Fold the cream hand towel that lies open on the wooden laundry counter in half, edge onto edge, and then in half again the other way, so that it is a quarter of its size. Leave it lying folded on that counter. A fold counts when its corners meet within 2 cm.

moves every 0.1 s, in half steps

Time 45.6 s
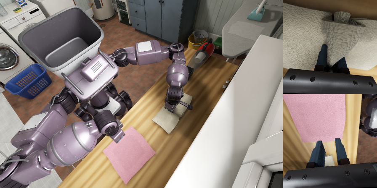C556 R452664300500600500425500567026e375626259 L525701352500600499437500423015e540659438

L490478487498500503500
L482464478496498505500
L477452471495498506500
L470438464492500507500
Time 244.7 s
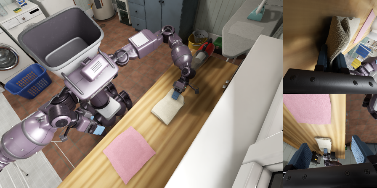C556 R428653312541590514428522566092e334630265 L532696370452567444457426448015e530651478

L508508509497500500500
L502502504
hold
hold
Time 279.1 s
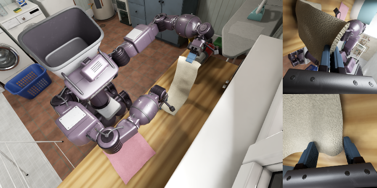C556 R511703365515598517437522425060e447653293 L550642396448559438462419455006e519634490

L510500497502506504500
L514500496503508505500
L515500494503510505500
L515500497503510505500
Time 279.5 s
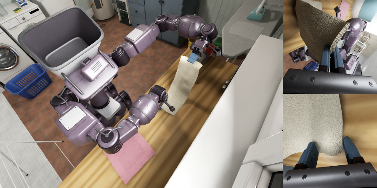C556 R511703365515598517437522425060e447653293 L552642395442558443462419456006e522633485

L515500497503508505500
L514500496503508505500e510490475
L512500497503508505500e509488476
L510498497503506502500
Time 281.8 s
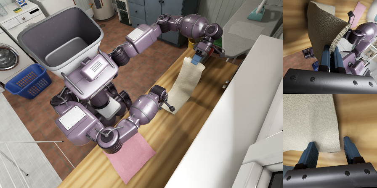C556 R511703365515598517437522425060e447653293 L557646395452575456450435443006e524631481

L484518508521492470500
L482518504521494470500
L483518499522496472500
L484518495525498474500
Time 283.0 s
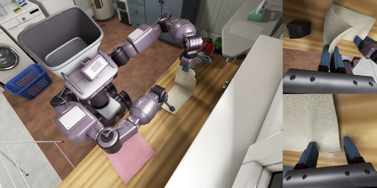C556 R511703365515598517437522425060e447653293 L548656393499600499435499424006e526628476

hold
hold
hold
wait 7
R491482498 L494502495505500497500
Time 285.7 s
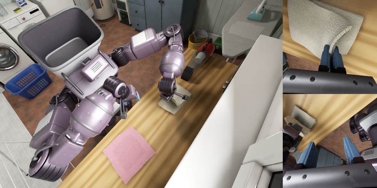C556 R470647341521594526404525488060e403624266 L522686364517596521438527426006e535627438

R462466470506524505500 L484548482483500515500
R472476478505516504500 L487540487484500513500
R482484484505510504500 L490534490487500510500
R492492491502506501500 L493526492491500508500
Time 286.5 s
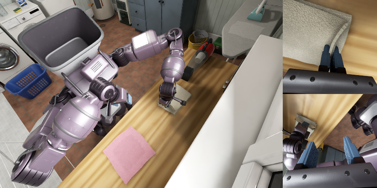C556 R463641335523594526403522503060e394622263 L518697360506600507436509424006e537634439

hold
R500500500 L500500500500500500540
L500500500500500500540
L500500500500500500540
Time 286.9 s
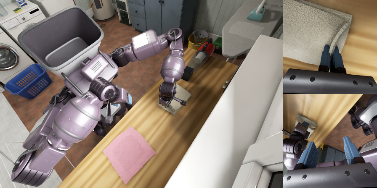C556 R463641335523594526403522503060e394622263 L518697360506600507436509424006e537634440

L500500500500500500540
L500500500500500500540
L500500500500500500540
L500500500499500502540
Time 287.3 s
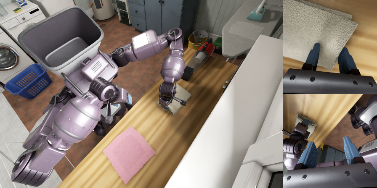C556 R463641335523594526403522503060e394622263 L519697360506600507436509424046e537634439

L500500500500500500539
L500500500500500500500
hold
hold
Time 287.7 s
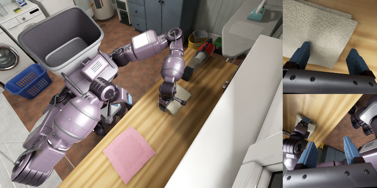C556 R463641335523594526403522503060e394622263 L518697360505600506436508424085e537634440

hold
L500498500
L497486500501500498500
L492474504504500495500
L481466508507500495500
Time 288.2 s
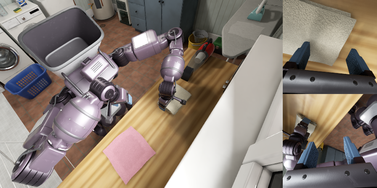C556 R463641335522594526403522503060e394622263 L518695360506600507436509424085e536633439

L470466512507500495500
L452480519505500497500e494478495
L437494525504500498500
L439500526504500498500
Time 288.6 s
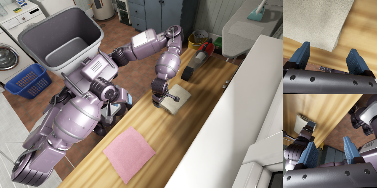C556 R463641335522594526403522503060e394622264 L510690363510599511436515424085e535629438

L450500522
L465500516501500498500
L476500511
L488500506
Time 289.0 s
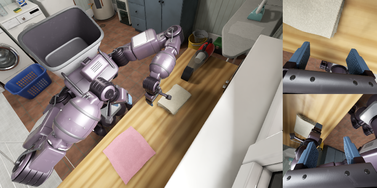C556 R463641335522594526403522503060e394622263 L500690367512599512436517425085e535628437

L497500500502500501500
L500500500
hold
L500500500500498500500
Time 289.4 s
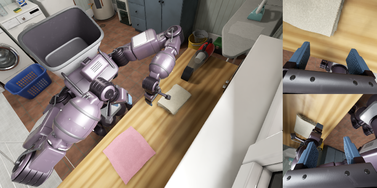C556 R463641335522594526403522503060e394622263 L499690368511599513436517425085e535628437

L504498495497488500500
L508498493497476500500
L513498493494466501500e496494505
L515498491494460501500
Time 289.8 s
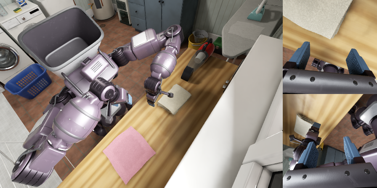C556 R463641335522594526403522503060e394622263 L501689367508599512453514413085e535627438

L516496490494454501500
L517498488494452501500
L517498488493452499500
L517496488492452501500
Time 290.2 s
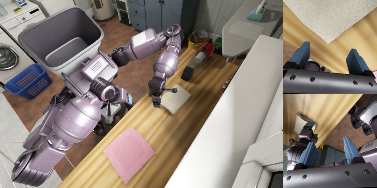C556 R463641335522594526403522503060e394622263 L504689364505599509483510402085e535628439

L517496488493452502500
L517498488494452501500e498494506
L517498488493452499500
L517496488493452499500
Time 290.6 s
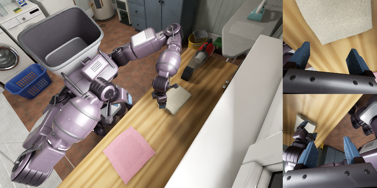C556 R463641335523594526403522503060e394622264 L508688362501600505519504402085e535627441

L519496489494452501500
L518500486493452502500
L518510486494452501500
L516522490498454499500e502504491
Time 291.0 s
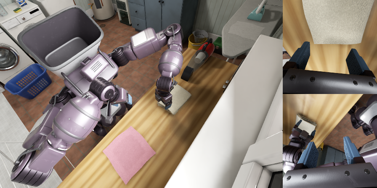C556 R463641335523594526403522503060e394622264 L512689359500600500557500418085e535628442

L513526490500460500500e501502488
L512524491500466500500e502504491
L509516495500474500500
L505512497500482500500
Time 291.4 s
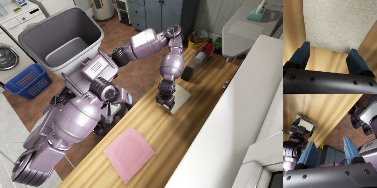C556 R462641335523594526403523503060e394622263 L514694357500600500575500434085e535629440

L504508498
L503504500500498500500
hold
hold
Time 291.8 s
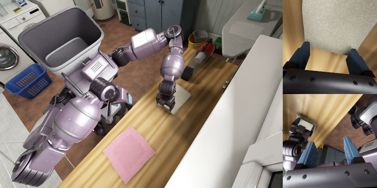C556 R463641335523594526403522503060e394622263 L515694357500600499576500436085e535629440

hold
hold
L500508500
L499520502
L499528502
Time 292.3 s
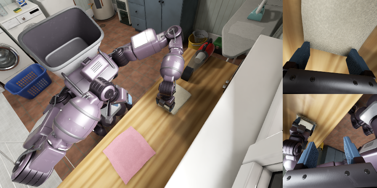C556 R462641335523594526403522503060e394622263 L515696357500600500576500435085e536630439

L500526500
L498520499
L498518499
L500514500
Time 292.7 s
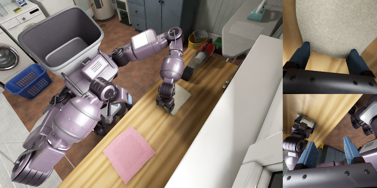C556 R462641335523594526403523503060e394622263 L515700357500600499576499435085e536632439

L500508500
hold
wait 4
L500506500
hold
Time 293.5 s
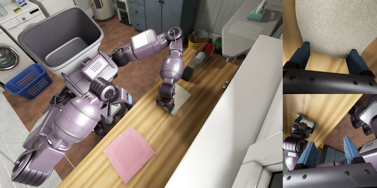C556 R462641335523594526403522503060e394622263 L515700357501600499576499435085e536632438

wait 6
L500508500
hold
hold
L498496499
L498482496502500501500
L495466493
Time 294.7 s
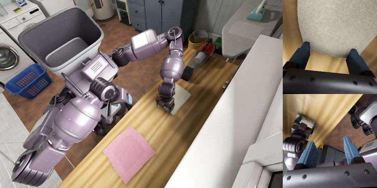C556 R463641335522594526403522503060e394622263 L515699357500600500576500435085e536632438

L489456489502500501500
L474460475507500498500
L460470461512500491500e487472429
L457480458513500490500e484470424
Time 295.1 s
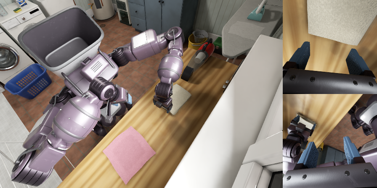C556 R463641335523594526403522503060e394622264 L509690351503600505576501436085e534627430

L463484466509500492500
L474490475508500493500
L482494481
L490496490502500497500
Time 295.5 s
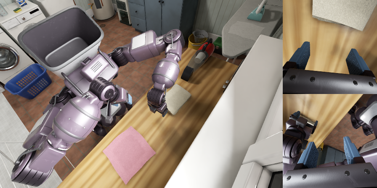C556 R463641335523594526403522503060e394622264 L503688345508599511577501436085e532624419

L498498499501500498500
hold
L500502500
L500502500
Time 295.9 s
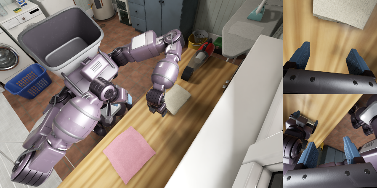C556 R462641335523594526403523503060e394622263 L503687345509599511577501436085e532623418

L505502507494502498500
L512504514487502497500
L518504522482500496500
L520506526481500495500
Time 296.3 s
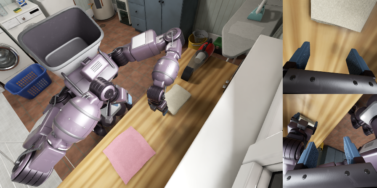C556 R463641335523594526403523503060e394622264 L505688348511599503576494435085e533624425

L523506529479502494500
L525508530478502493500
L522514527482500494500
L515522520490500497500
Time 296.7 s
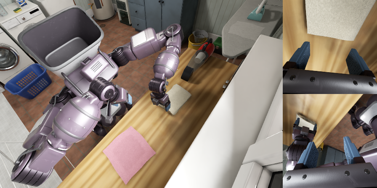C556 R463641335523594526403522503060e394622263 L510690354516598488575480437085e534627439

L510524513
L507520508
L505510504
L502504501
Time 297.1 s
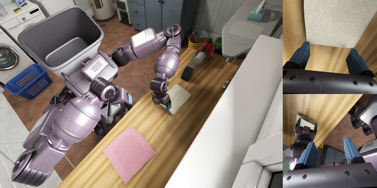C556 R463641335523594526403522503060e394622264 L512694356516598486575479437085e535629441

hold
hold
L500508500
L500518500
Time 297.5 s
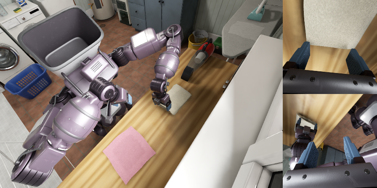C556 R463641335523594526403522503060e394622264 L512695356516598486575479437085e535629441

L501526498
L501528498
L501524498
L501522498
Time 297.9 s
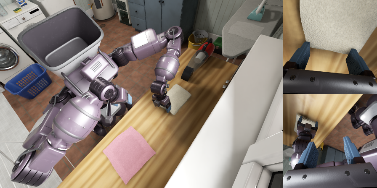C556 R462641335523594526403523503060e394622264 L512699356516598486574479437084e536631440

L501520498
L501516498
L501514498
L501512498
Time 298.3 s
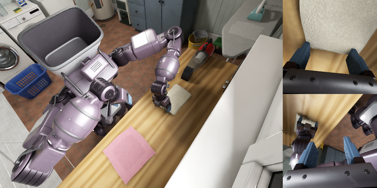C556 R462641335522594526403522503060e394622263 L512700356515598488575481436084e536632439

L501510498
hold
hold
L500510500
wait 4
L498496499494500498500
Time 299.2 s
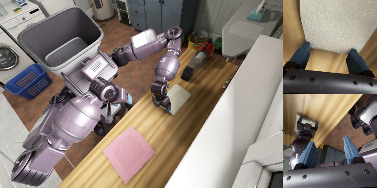C556 R462641335523594526403522503060e394622263 L512700356516598488575480436084e536632440

L497480498
L495464496
L490452490501498498500
L479462476513498503500
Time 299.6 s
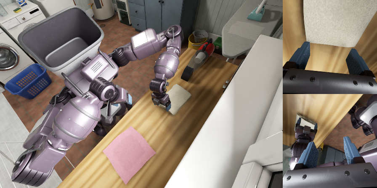C556 R462641335523594526403523503060e394622263 L511692355517598486574478437085e535629440

L470476461523498506500
L470488461525498507500e489480420
L475488470522498507500
L480488480516500505500
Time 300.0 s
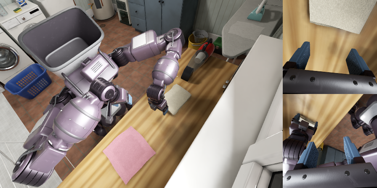C556 R463641335522594526403522503060e394622263 L504688348512599504576493436085e533625424

L485492483512500504500
hold
hold
L500502500
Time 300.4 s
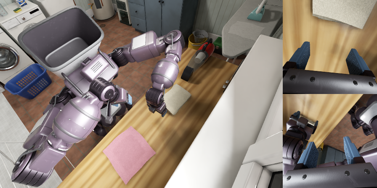C556 R463641335522594526403522503060e394622263 L503687345510599509576498435085e532625419

hold
L500498500
L505484507
L508464509
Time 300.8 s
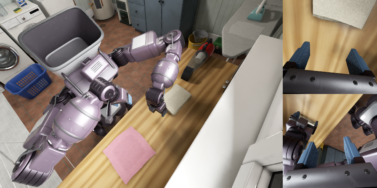C556 R463641335522594526403522503060e394622263 L503686346510599509576498436085e532624420

L510446513
L512434514
L513438516
L511446511e493476522
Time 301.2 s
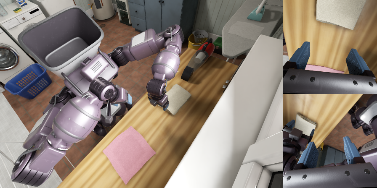C556 R463641335523594526403523503060e394622263 L505672349510599509576498435085e531620426

L508460509
L505472507
L503488502
hold
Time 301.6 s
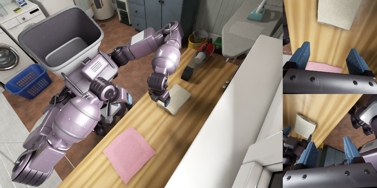C556 R463641335523594526403522503060e394622263 L506666351510599509576498435085e530617429

hold
hold
hold
hold
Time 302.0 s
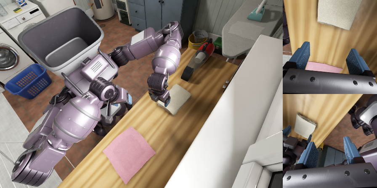C556 R463641335523594526403522503060e394622263 L506666350510599509576498436085e530617429

hold
hold
hold
hold
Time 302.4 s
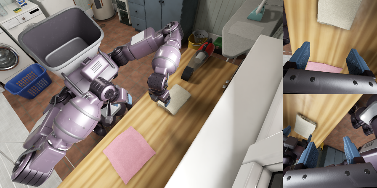C556 R463641335523594526403522503060e394622263 L506666350510599509576498436085e530617429

done
